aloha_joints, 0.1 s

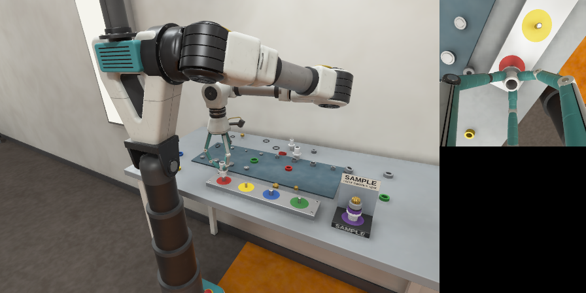R joints 65 42 -90 134 -115 91 97, 251 -80 88, 0 0 -100, -100 8 0, 18, tips 0 -18 197, 13 7 198, -12 7 198. Torso joints 506. Base. Camera -466 -507 561, 78 47 -42, 48 -87 -8
[1.135, 0.735, -1.572, 2.346, -2.009, 1.589, 1.690, 0.10, 0.000, -0.018, 0.197, 0.013, 0.007, 0.198, -0.012, 0.007, 0.198, 0.506, 0.000, 0.000, 0.000]

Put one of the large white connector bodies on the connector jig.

[1.131, 0.736, -1.575, 2.346, -2.015, 1.587, 1.689, 0.12, 0.000, 0.006, 0.189, -0.018, -0.013, 0.182, 0.018, -0.012, 0.182, 0.506, 0.000, 0.000, 0.000]
